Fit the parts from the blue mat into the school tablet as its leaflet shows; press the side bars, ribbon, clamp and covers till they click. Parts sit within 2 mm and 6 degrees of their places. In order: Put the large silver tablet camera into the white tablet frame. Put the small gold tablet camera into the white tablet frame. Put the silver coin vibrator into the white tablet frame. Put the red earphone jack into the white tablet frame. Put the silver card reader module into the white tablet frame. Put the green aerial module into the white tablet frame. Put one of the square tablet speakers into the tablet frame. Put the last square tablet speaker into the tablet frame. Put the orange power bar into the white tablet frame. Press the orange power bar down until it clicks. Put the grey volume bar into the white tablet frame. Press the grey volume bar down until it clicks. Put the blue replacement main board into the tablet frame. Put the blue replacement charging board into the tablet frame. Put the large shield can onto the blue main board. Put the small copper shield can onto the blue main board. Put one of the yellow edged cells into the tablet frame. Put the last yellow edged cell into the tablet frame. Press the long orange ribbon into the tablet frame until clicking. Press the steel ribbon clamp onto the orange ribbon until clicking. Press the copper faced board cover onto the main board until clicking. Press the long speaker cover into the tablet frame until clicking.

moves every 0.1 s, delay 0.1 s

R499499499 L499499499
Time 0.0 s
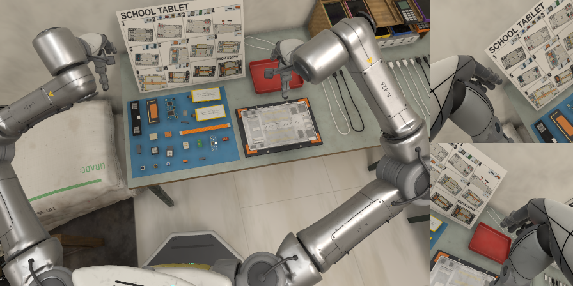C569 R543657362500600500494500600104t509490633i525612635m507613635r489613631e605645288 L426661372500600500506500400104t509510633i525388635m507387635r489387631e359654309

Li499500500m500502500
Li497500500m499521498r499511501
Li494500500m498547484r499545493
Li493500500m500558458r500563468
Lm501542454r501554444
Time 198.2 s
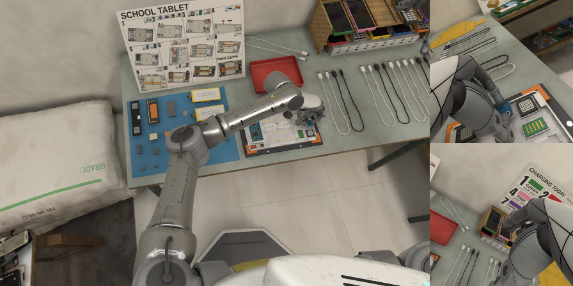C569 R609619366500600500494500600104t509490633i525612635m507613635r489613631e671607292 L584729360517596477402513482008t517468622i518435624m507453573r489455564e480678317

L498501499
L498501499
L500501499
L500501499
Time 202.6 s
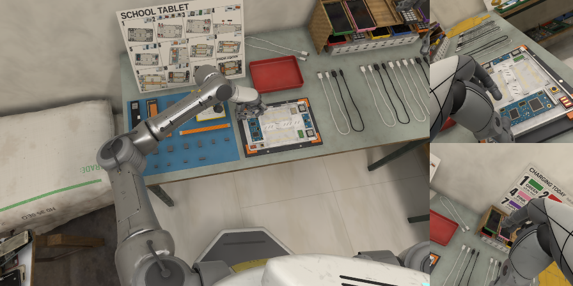C569 R609619366500600500494500600104t509490633i525612635m507613635r489613631e671607292 L528722362516596478403512481017t516472622i518426624m507453580r489456571e434676308

L446499491499500502500
L447499491
L447500491499501501500
L447500492499501501500
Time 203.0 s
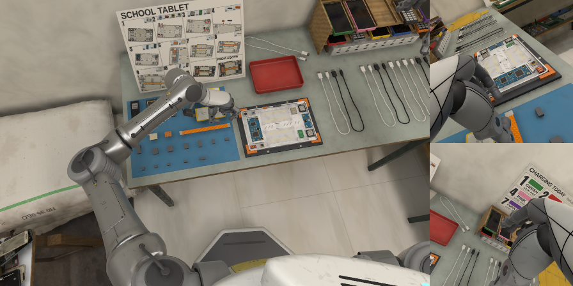C569 R609619366500600500494500600104t509490633i525612635m507613635r489613631e671607292 L505722359514597478402510481017t516472622i518426624m507453580r489456571e419673299

L446500492499501502500
L446500492e479488483
L447500491499500501500
L447501491499500502500
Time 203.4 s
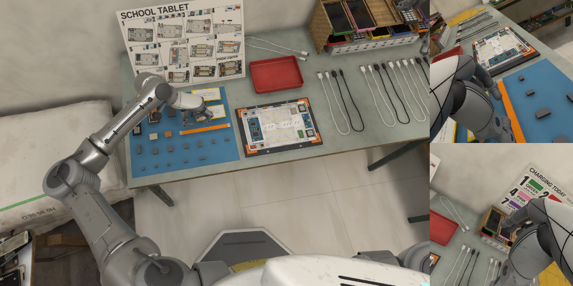C569 R609619366500600500494500600104t509490633i525612635m507613635r489613631e671607292 L481722357513597478402509482017t516472622i518426624m507453580r489456571e408669290

L448502491
L450501492499501502500
L453503492
L460503493
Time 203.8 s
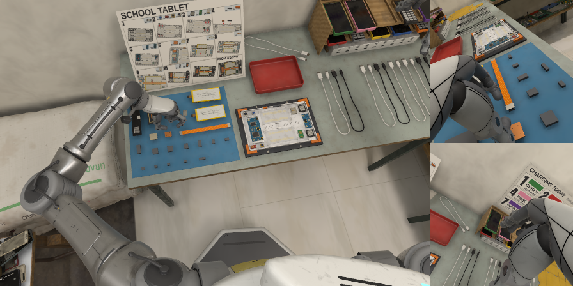C569 R609619366500600500494500600104t509490633i525612635m507613635r489613631e671607292 L458723354511597477402506482017t516472622i518426624m507453580r489456571e400665282

L468504494500500502500
L478503496e497494499
L487503497e500498503
L494502499e502501503
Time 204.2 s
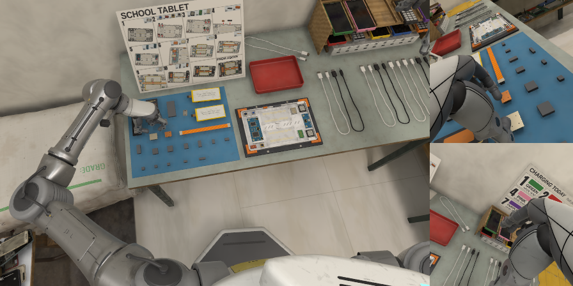C569 R609619366500600500494500600104t509490633i525612635m507613635r489613631e671607292 L444725352509597477402505482017t516472622i518426624m507453580r489456571e397663278

hold
hold
hold
hold
hold
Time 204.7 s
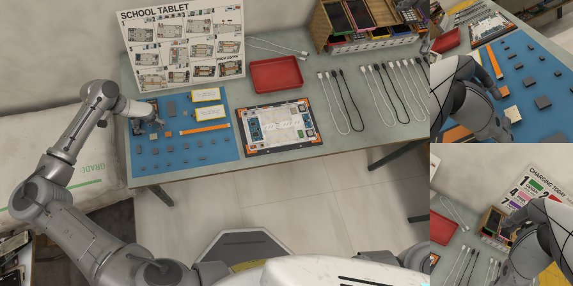C569 R609619366500600500494500600104t509490633i525612635m507613635r489613631e671607292 L442726352508597477402504482017t516472622i518426624m507453580r489456571e397663278

hold
L501499499
hold
L501499499
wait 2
L501505497
L501512494500501500500
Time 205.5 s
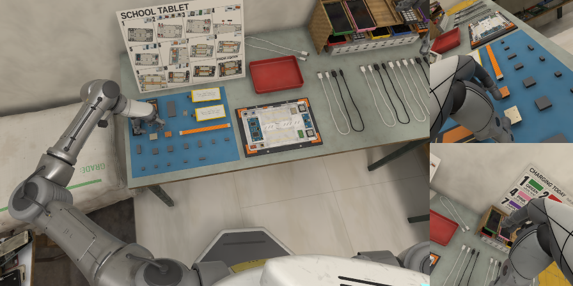C569 R609619366500600500494500600104t509490633i525612635m507613635r489613631e671607292 L442726352508597477402504482017t516472622i518426624m507453580r489456571e397663278

L501514494
L501512496
L501508498
L501504499
